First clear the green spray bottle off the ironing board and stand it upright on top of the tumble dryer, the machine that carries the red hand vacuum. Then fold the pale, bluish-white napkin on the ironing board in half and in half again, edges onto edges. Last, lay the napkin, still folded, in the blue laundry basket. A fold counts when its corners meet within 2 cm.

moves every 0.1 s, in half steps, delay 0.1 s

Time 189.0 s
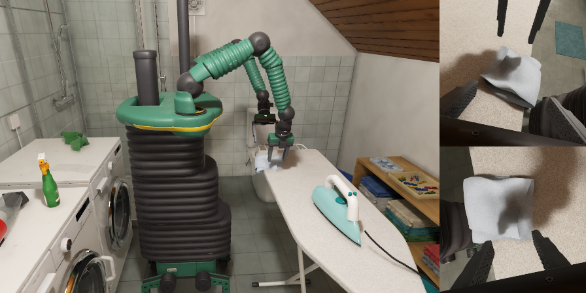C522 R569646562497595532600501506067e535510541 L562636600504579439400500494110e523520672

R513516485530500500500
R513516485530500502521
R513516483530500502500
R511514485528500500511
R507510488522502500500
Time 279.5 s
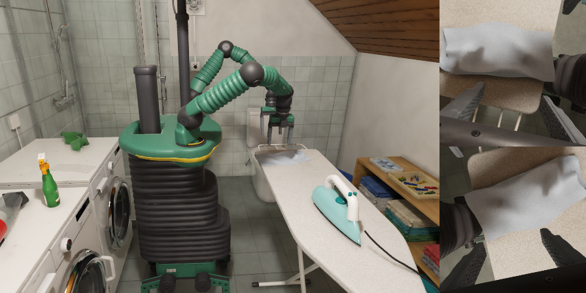C522 R573629578500599513600499507088e527534513 L570631616503597475400501493088e507521653

L492498497
L498498500
hold
hold
hold
R498494500 L498494500
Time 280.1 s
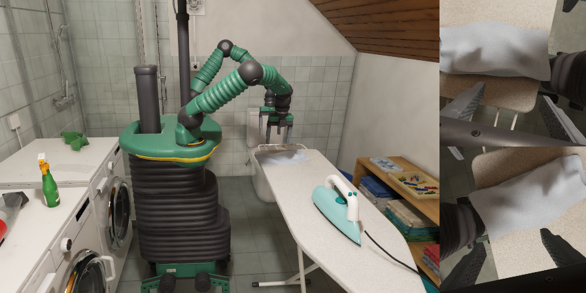C522 R572628578499599514600500507088e525533512 L569631616501597476400500494088e506520651

R498484500e504492500 L498484500e502490502
R498470500e504476500 L498470500e504474502
R498458498e504464500 L498456500e504462500
R496448498e502458502 L496448500e500456498
R496444500e500456502 L496444498e498456498
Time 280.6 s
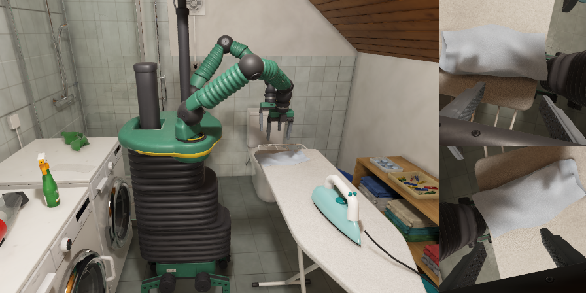C522 R572622577499599514600500507088e525528511 L569624616501597476400500494088e506515652

R498450500500500500500e502460502 L498450498e502460500
R498456500e504462502 L498456500e504462502
R498458500e504462502 L498460500e504462502
R498458500e504462502 L498458500e504462500
R498456500e504462500 L498456500e504462500
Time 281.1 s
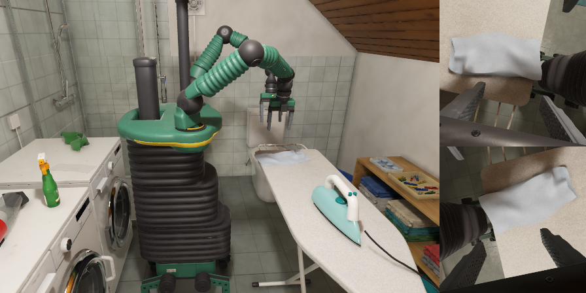C522 R572609578499599513600500507088e525516512 L569612616501597476400500494088e505503651

R498456500e504462500 L498454500e504460500
R498456498e502460502 L498456500e504460500
R498456498e502460502 L498456500e504462500
R498460500e504464500 L498462498e506464502
R498472500e508470501 L498472500e510468503
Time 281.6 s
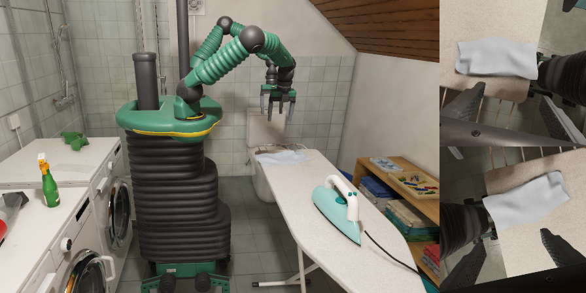C522 R572598577499599513600500507088e525505512 L569600616501597476400500494088e505492651

R498486500
hold
hold
hold
hold
L496496498
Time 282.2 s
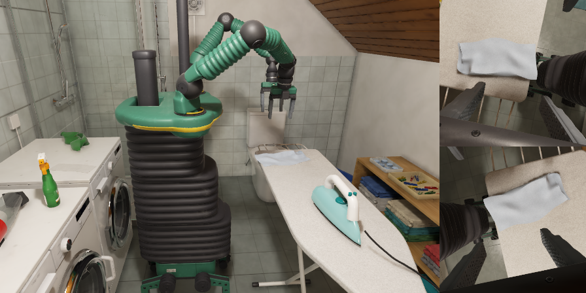C522 R572596578499599514600500507088e526501512 L569598616501597476400500494088e506487652

Le501496484
Le503490466
Le501490460
Le501492460
Le503494462
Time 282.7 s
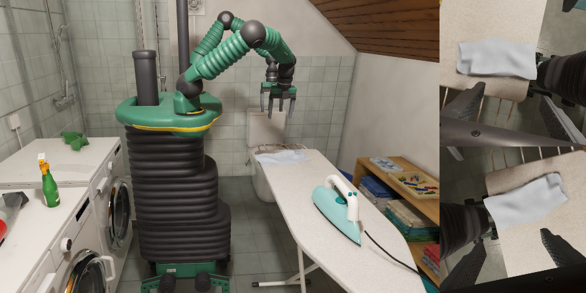C522 R572596578499599513600500507088e526501512 L569598616501597476400500494088e506485646

Le503494462
R496502498 L494508498502498498500
R498512496 L488528495503498492500
R498516496 L481552491505500486500
R498516498 L473570486507500481500
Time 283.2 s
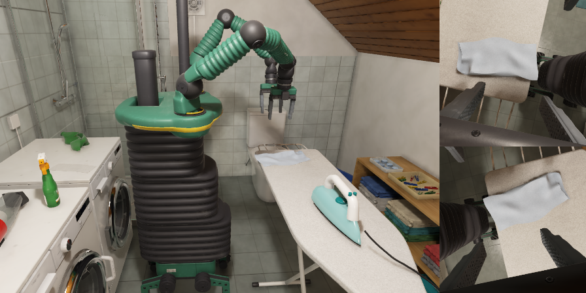C522 R572597577499599513600500507088e526501511 L568601615504597477400502493088e506484639

R500522496 L469584482510498479500
R500528494 L467590480510498477500
R501532492 L468592478510498473500
R501534492 L468588478510496469500
R501536490 L468576478511492467500e557552440
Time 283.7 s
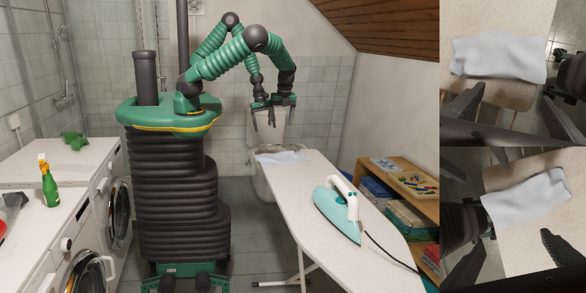C522 R572605576499599513600500507088e528504511 L561625610524596484403523493088e513489633

R501540490 L471560480509490465500e557564440
R501542490 L473548484509490465500e555574436
R501540490 L477538482507490464500e551584432
R501536492 L479530482507490464500e546596427
R500532494 L479530482507488464500e538610421
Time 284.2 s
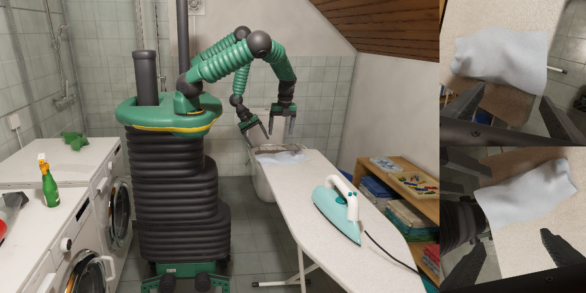C522 R573616573499599514600500507088e532509511 L554641605553585494415552488088e527506617

R500530494 L477528482507488464500e526618418
R500528494 L479528482507490466500e514618425
R498524494 L483534489504494474500e510610451
R498518496 L490544495501496486500e509590481
R500512500 L500544500500498494500e506564494
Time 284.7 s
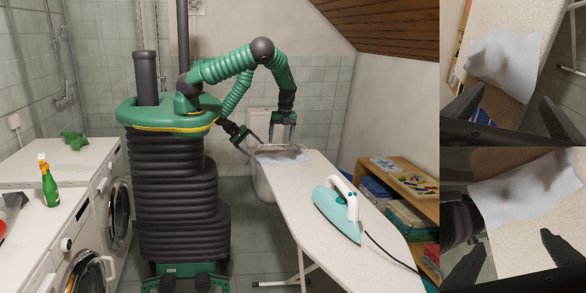C522 R574625571499599514600500507088e534514511 L550650601575566504435575485088e533535599

R500510500500502500500 L508538503e504542500
R498506500 L506524504
R498502502 L502508502500500500500
hold
R498496502
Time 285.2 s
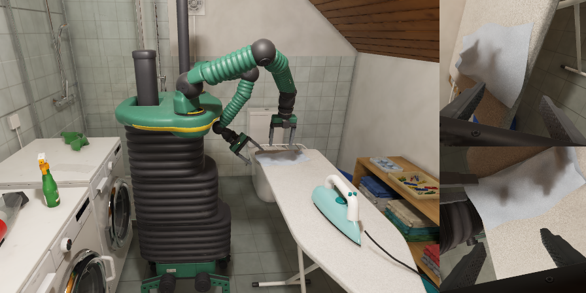C522 R574628571499599514600500506088e535515511 L551658601577564505438577485088e534546598

hold
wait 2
R498496504 L500498504
hold
hold
L498496502500500500486
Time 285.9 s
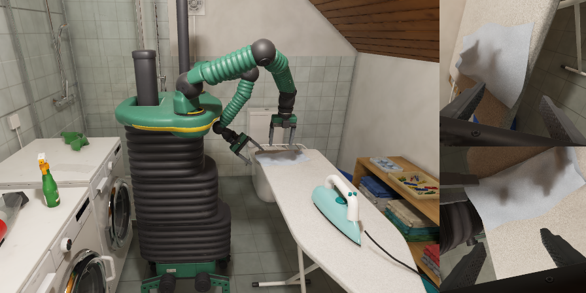C522 R574628571499599514600500506088e535515511 L551658601577564505437577485088e534546598

L498496506
L497496510500500500473
L499496510
L499496510
hold
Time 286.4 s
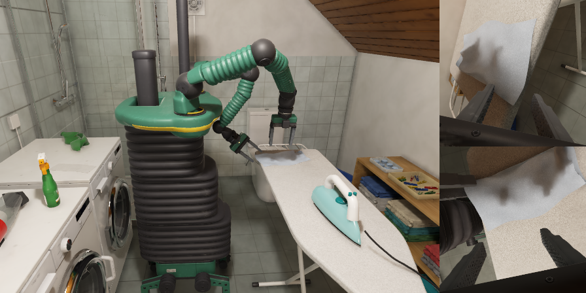C522 R574628571499599514600500506088e535515511 L551658603577564505437576485060e535545599

hold
hold
L498498500500500500460
L498498502500500500460
L498498502498500500460
L498498502498500500462
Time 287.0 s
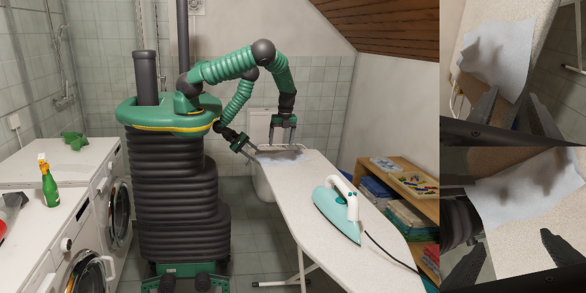C522 R574628571499599514600500506088e535515511 L551658603577564505437576485038e535545599

hold
hold
hold
hold
hold
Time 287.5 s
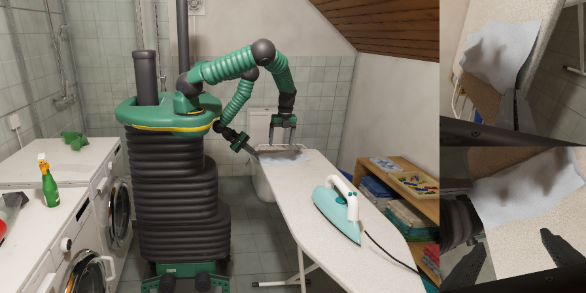C522 R574628571499599514600500506088e535515511 L552657604578563504439577484002e535545599

hold
L488504505502504506500
L483502509499506510500
L481502515499506510500
L483500517499506510500
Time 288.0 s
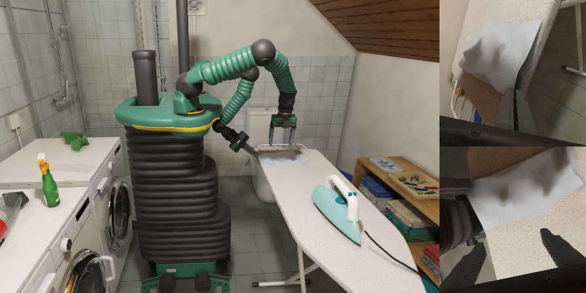C522 R574628571499599514600500506088e535515511 L551657604577564503437576485002e535545600

L485500519501508508500
L489500519502508506500
L491500519500508506500
L493500518500508504500
L493500518500508504500
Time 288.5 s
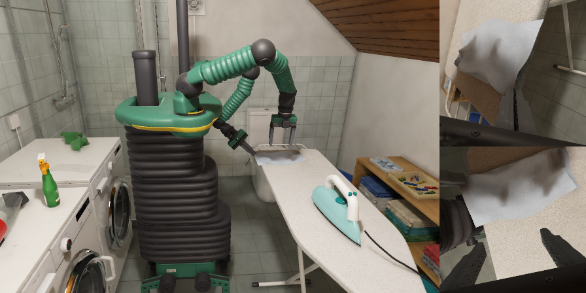C522 R574628571499599514600500506088e535515511 L548657608573568497432573489002e536543602

L493498518500508504500
L493496518500508502500
L495498516500508502500
L495498510
hold
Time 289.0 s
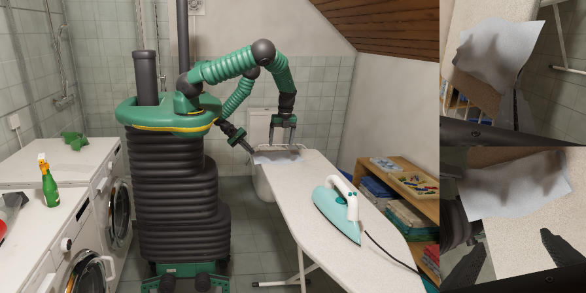C522 R574628571499599514600500506088e535515511 L547657612571570491430571494002e537543605

hold
hold
R484504505501500492500
R471510512501500484500
R457516517500500476500e483454539
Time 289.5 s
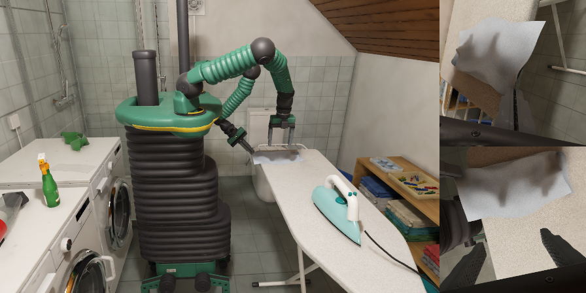C522 R572629572503599514600496506088e535514512 L547657612571570491429571495002e537543605

R446520520500500470500e477440572
R448520520502500472500e477446589
R455518517502500478500e489476561
R461518513502500478500e513516509
R465524513502500474500e534554476
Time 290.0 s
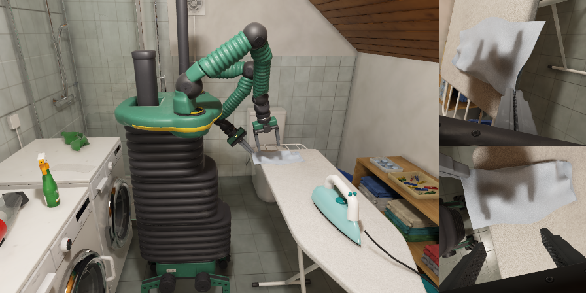C522 R560635576525596514596473507088e530502528 L546657612571570491430571495002e537543605

R471526518503500466500
R475528518503500462500
R476526520505500462500
R478528520505500462500e538602551
R479528518503500462500e529604570
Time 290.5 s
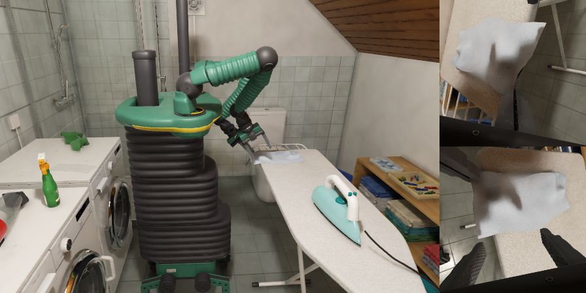C522 R553643581553583517584446506088e541522526 L547657612571570491429571495002e537543605

R479528516503500464500
R481528513501500466500
R485534509500500474500e497586570
R492544503499500484500e489560571 Le500498498
R500542502501502492500e488534555 Le503498508
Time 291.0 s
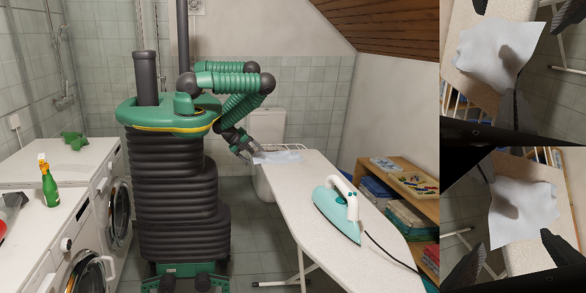C522 R548652585573565519566425504088e545548545 L547657612571570491429571495002e537543605

R506534500e489518537
R506520498e495506518
R502506498
hold
hold
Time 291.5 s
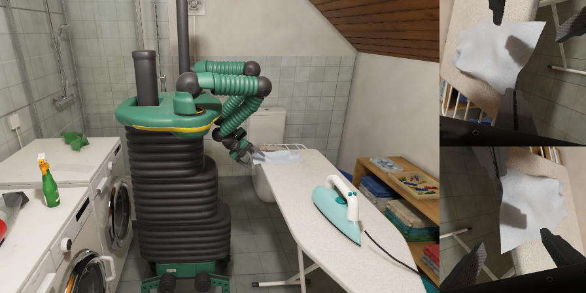C522 R550659585575564519564423504088e542554554 L547657612571570491429571495002e537543606

hold
R498498500
R498498498
hold
R498498498
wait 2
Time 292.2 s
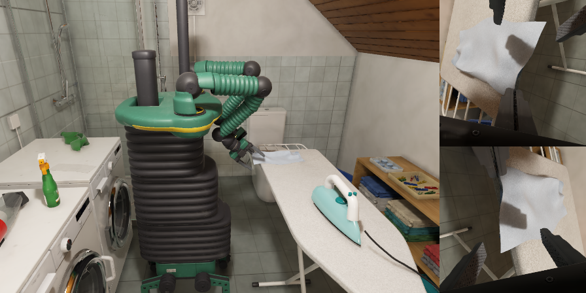C522 R550659584575564519564423504088e542554553 L547657612571570491429571495002e537543606

R499500508496494500500 L500498502500500500540
R501500516494490498500 L502498502500500498540
R502502520494488498500e492490525 L502500504502500496540
R502502522494486500500 L502500504502500496540
R502502524492486499500 L500498504500500498536
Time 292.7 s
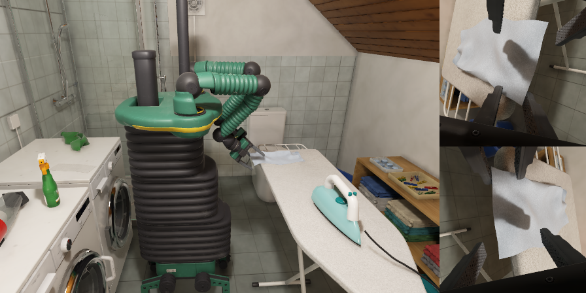C522 R550660588574564522563423512088e542553556 L547657613572569491431572495042e537544606

R502504522492488497500e492490523 L500498504500500498528
R501512518494490500500e488496529 L502500504500500496500
R501518512496492500500e488506525 L502500502500500496507
R500522506e488514523 L502498502
R498522502500498500500e491514519 L500498502500500498500
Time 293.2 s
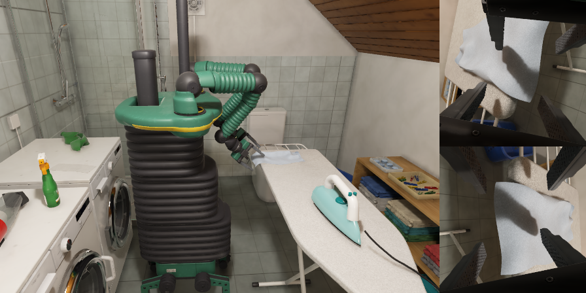C522 R551663593572564525560423522088e539551563 L548658614574567491432574495084e537546606

Re495506510 L500498502
R498502498
R498498498
hold
hold
hold
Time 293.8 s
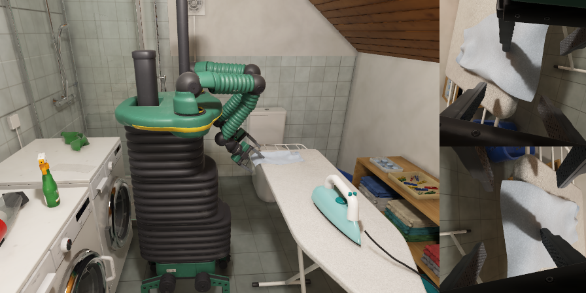C522 R551666593572564526561423522088e538553566 L548658614574567491433574495084e538547606

hold
L496496498
hold
L498498498
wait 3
R500500500
hold
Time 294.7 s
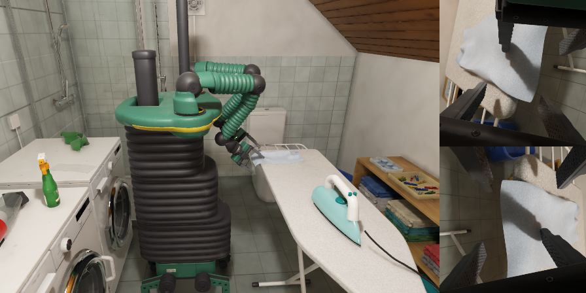C522 R551666593572564526561423522088e538553566 L548658614574567491433574495084e537547606

R500500500
R502500500
R502500500
hold
R500500500
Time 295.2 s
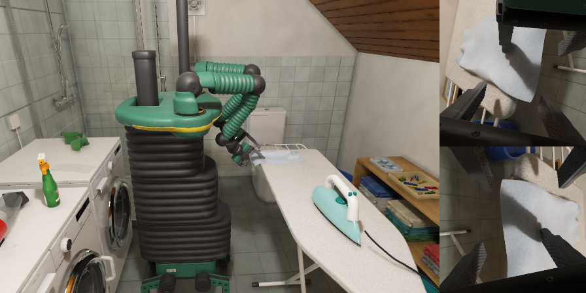C522 R552667593572564526561423522088e538554566 L548658614574567491433574495084e537547606

R502500504
R503500510
R503498514
R503498516
R501498512
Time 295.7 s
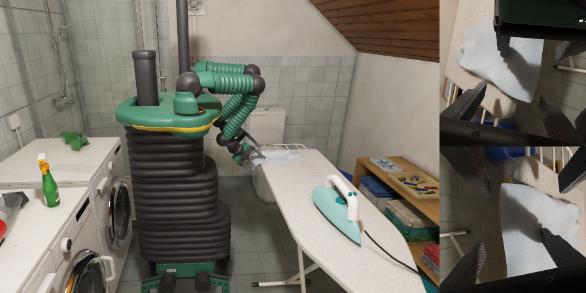C522 R553667595572564526561423522088e537554566 L548658614574567491433574495084e537547606

R500498506
hold
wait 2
R500500500
hold
R500500504
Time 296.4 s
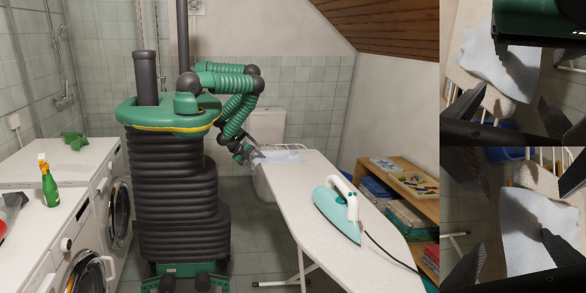C522 R554667597572564526560423522088e537554567 L548658614574567491433574495084e537547606

R501500508
R499500512
R499502512
hold
hold
